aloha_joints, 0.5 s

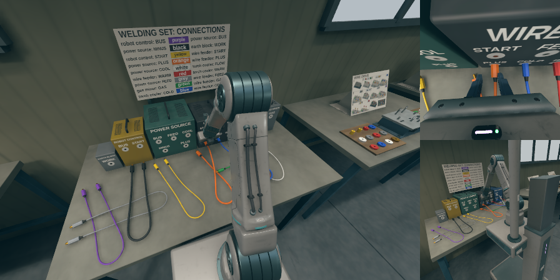R joints 8 28 3 113 24 11 -34, 624 -32 84, 48 6 -88, 10 -99 -1, 35. Torso joints 513. Base. Camera 3 126 680, 71 -21 -67, -29 -96 0
[0.136, 0.492, 0.050, 1.979, 0.416, 0.195, -0.590, 0.31, 0.513, 0.000, 0.000, 0.000]

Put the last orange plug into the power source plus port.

[0.082, 0.502, 0.063, 1.979, 0.350, 0.290, -0.627, 0.31, 0.513, 0.000, 0.000, 0.000]
